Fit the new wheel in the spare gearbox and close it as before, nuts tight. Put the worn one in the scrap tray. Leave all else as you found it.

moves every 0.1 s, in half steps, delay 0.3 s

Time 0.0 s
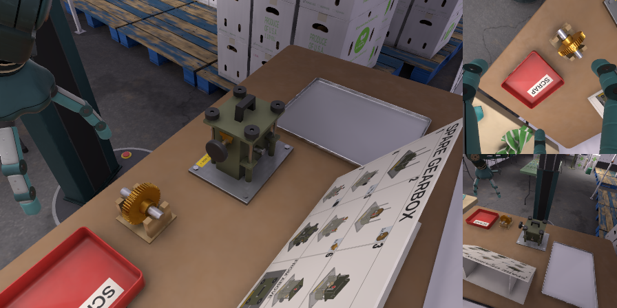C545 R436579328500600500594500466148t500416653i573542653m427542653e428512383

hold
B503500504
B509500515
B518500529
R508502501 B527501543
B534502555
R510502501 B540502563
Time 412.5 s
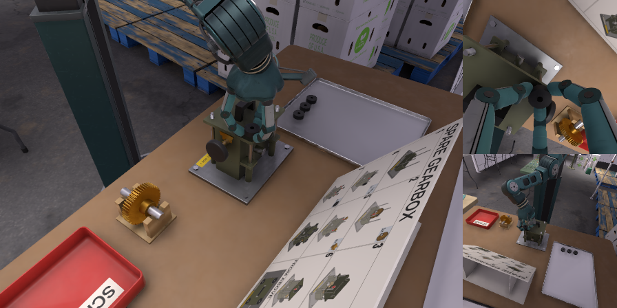C545 R511601370501600500457500410024t500480652i517510652m482511651e474529412

R498498500500474500500t500519490i477486486m522487487
Rt500522489i474485483m525485484
Rt500518491i479487487m521487488
Ri479487487m520487488
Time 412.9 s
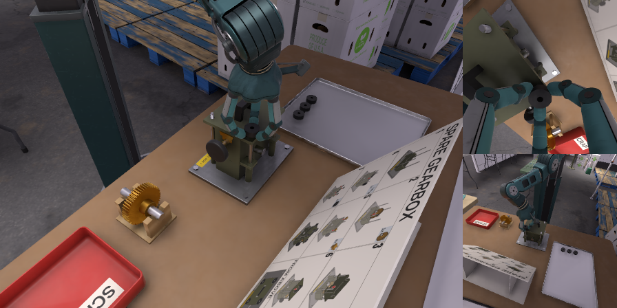C545 R511601370500600500485500401024t500480652i518510652m482511651e478523408

Rt500515493i482489490m517490491
Rt500506498i493496497m507496497
Rt500499500i500500501m499500500
Rt500499500i501500500
Rt500499500i501501500m499501500
Rt500499499i501501499m499501499
Rt500495499i504502499m496503500
Rt500490499i508505499m493504500
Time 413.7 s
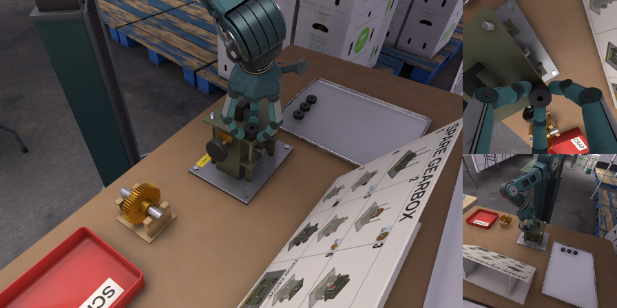C545 R510601370500600500485500401030t500477652i520512653m480512652e478522408

Rt500492500i507504500m495503501
Rt500496501i504502501m497502501
R502500500
R502500502500512500500
R500500502500526500500
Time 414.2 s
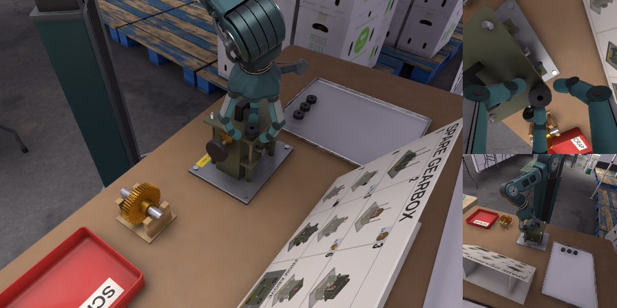C545 R510601370500600500485500401045t500469652i527516652m474515652e478522408

R498500502500538500500
R500500500500546500500
R500500500500548500500
R498500500500550498500
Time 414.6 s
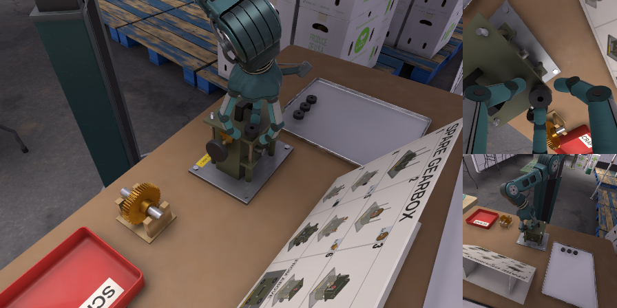C545 R510601370499600500468500405045t500469653i527516653m473515653e475526410

R500500500500554498500
R500500500500556500500
R500500500500556500500
R500500500498558500500
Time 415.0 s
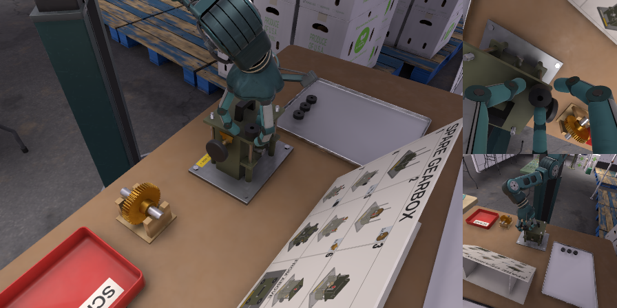C545 R510601370500600500434500425045t500469653i527516653m473515653e470533416

R500500500498564500500
R500500502500564500500
R500500502500542498500
hold
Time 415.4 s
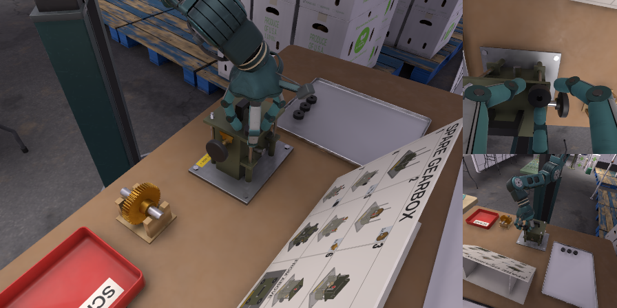C545 R510601370500600500407500462045t500469653i527516653m473515653e466540423

hold
hold
Rt500505500i495497500m505497500
Rt500511500i490494500m509495500
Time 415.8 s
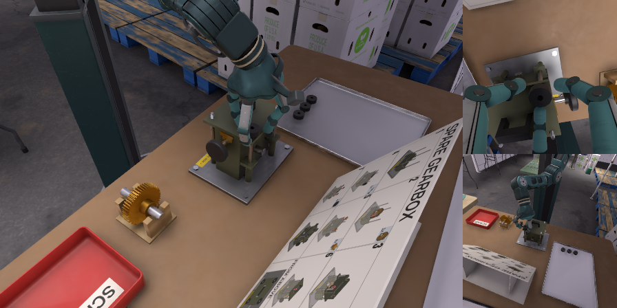C545 R510601370500600500402500480045t500469653i527516653m473515653e465542426

Rt500506499i496498499m504498499
Rt500510496i487492494m513492494
Rt500501500i499499500m503498500
Rt500498501i501501501m499500502
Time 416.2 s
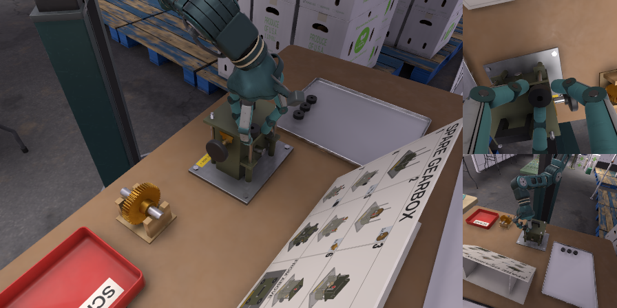C545 R510601370500600500402500480031t500477653i521512653m479512653e465542426

Rt500508497i489494495m509495496
Rt500517492i478487487m520488488
R500498500500494500500t500518491i477487486m521488486
R500492500500478500500m521488487
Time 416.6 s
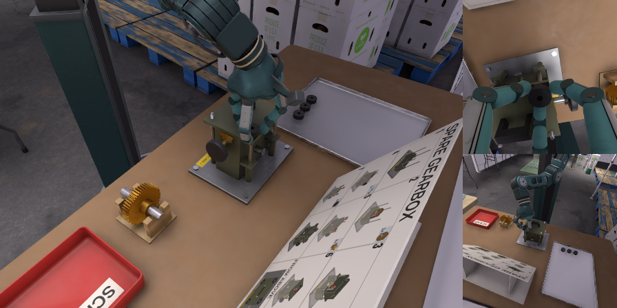C545 R510601370500600500402500480028t500477652i520511652m481511652e465542426

R500490500500462500500t500518491i477487486m522487486
R500490500500448500500t500520489i474485483m525486483
R500490500500438500500t500522488i471484480m528484480
R500490500500438500500t500523488
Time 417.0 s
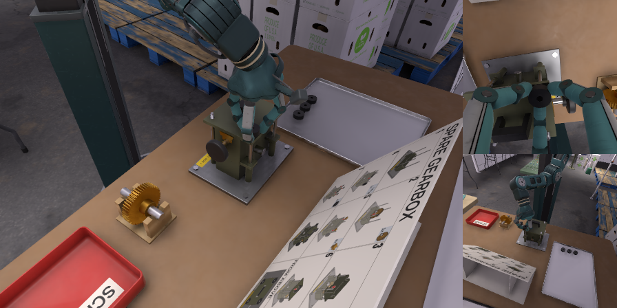C545 R511601370500600500406500465025t500479651i518510651m483510651e466541424

R500490500500440500500
R500490500500442500500t500522488
R500490500500446500500
R498490500500448500500
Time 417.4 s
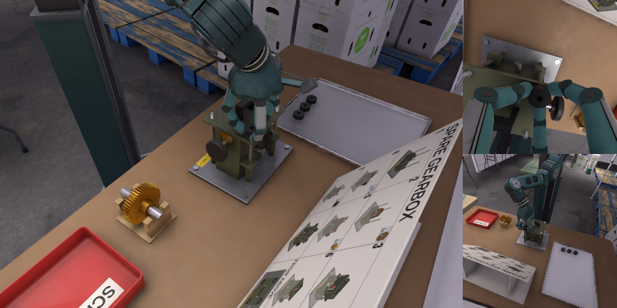C545 R511601370500600500432500427024t500480651i518510651m483510651e470534416

R498490500500448500500
R498492500500450500500
R498492500500460500500
R498490500500480500500
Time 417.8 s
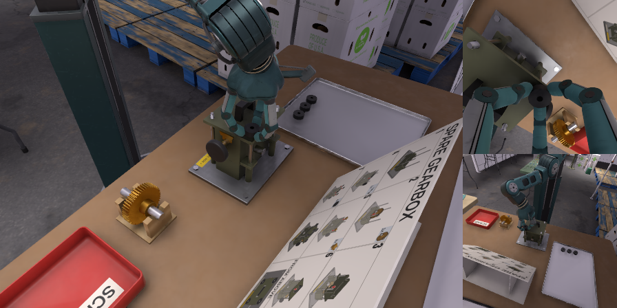C545 R511601370500600500467500406024t500480651i518510651m483510651e475527410

hold
hold
Rt500513494i483491491m517490491
Rt500501499i498499499m502499499
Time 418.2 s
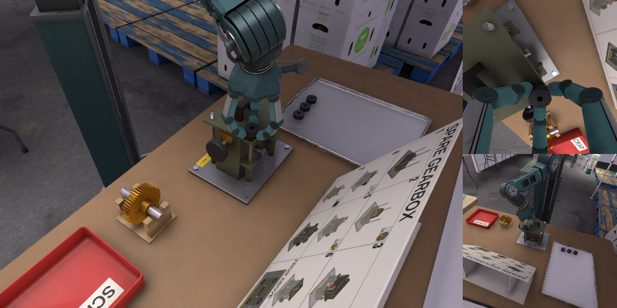C545 R511601370500600500485500401024t500480651i518510651m483510651e478523408

Rt500499500i501500500m499500500
Rt500499500i501501500m499501500
R498498502t500499499i501501499m499501499
Rt500499499i502501499m498501499
Rt500493500i506504500m494504500
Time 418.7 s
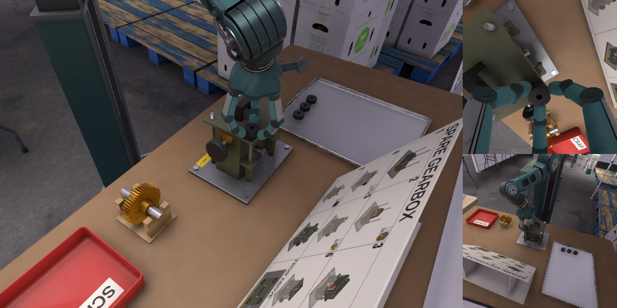C545 R511599370500600500485500401029t500477652i519511652m481511652e478523408

Rt500492501i507504501
Rt500494501m495503501
Rm497502501
R500502502500506500500
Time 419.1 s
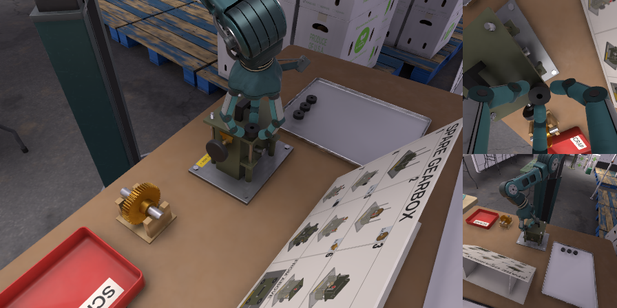C545 R511599370500600500485500401040t500471651i524514652m476514652e478523408

R500506500500518500500
R500508498500532500500
R500504498500542500500
R500500500500546500500
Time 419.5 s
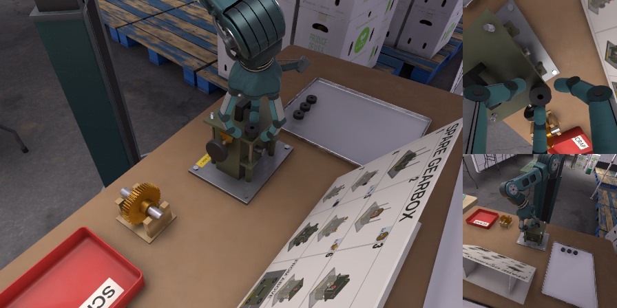C545 R511600370500600500479500402045t500469652i527516652m473515652e477524409

R500500502500550500500
R498500500500552500500
R498500500498554500500
R500500500498556500500
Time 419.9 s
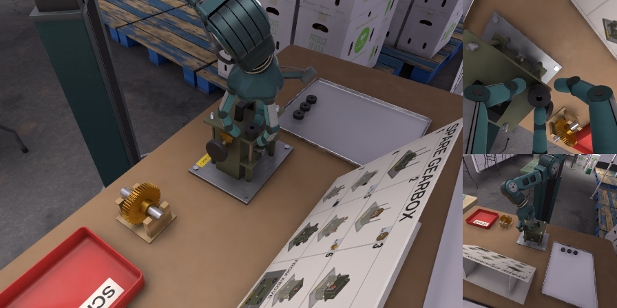C545 R511601370500600500447500415045t500469652i527516652m473515653e473530413

R500500500500558498500
R500500500500562498500
R500502502500566500500
R500502502500554500500
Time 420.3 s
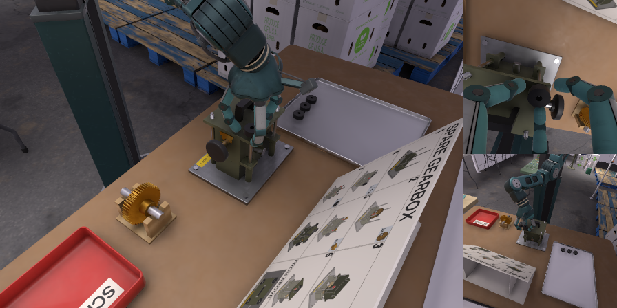C545 R510601370500600500416500445045t500469652i527516652m473515653e468537420

R500500502500528500500
hold
hold
hold
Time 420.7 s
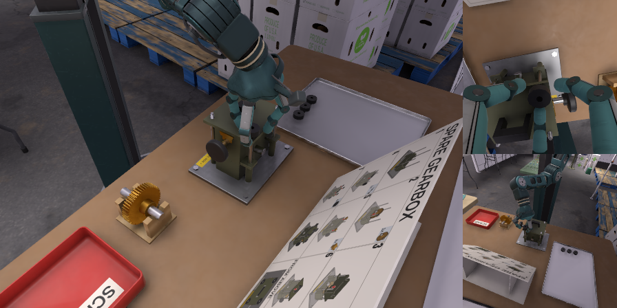C545 R510601370500600501402500480045t500469652i527516652m473515653e465542426

Rt500504500i496498500m504497500
Rt500509500i491495500m509495500
Rt500511500i490494500m510494500
Rt500501500i497498499m504498499
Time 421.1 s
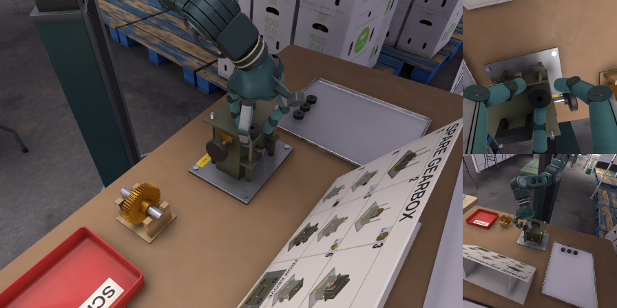C545 R510601370500600500402500480044t500470652i527515652m474515653e465542426

Rt500509496i487493494m514492493
Rt500519491i477487486m525486485
Rt500525487i470483480m531482478
Rt500519491i477487485m525486484
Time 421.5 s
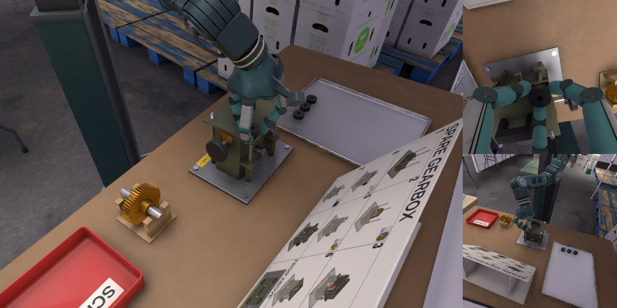C545 R510601370500600500402500480028t500477652i519511651m481511652e465542426

R500496498498492500500t500515493i480488488m521488487
R500492498498478500500
R500490498500462500500t500516492i478487487m523487486
R502490498500446500500t500519490i475486484m526485483
R502490498500438500500t500522488i472484481m528484480
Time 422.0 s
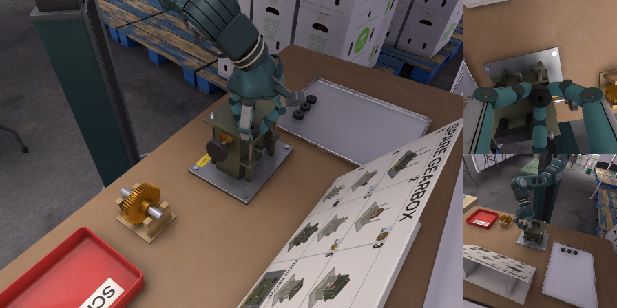C545 R510601370500600500403500476024t500479651i518510651m482510652e465542425

R500496500500438500500i471484480m530483479
R500500500502440500500t500522488
R502502500502442500500m529484480
R502500500500444500500
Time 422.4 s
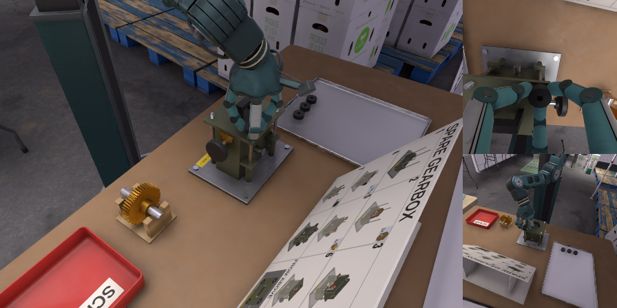C545 R510600370500600499421499439024t500480651i518510651m483510651e469536418

R502500500500446500500
R502500500500450500500
R502500500500450502500
R502500500500460502500
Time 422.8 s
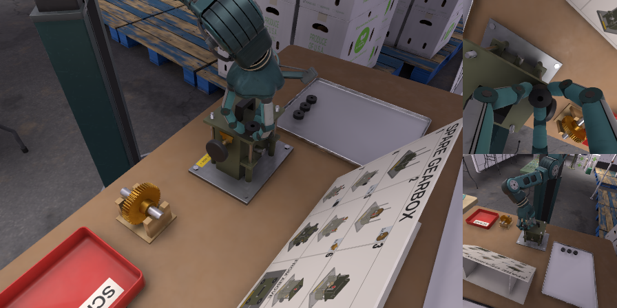C545 R511600370500600500454500411024t500480651i518510651m483510651e474529412

R502500500500480500500
hold
hold
Rt500518491i476486485m524487485
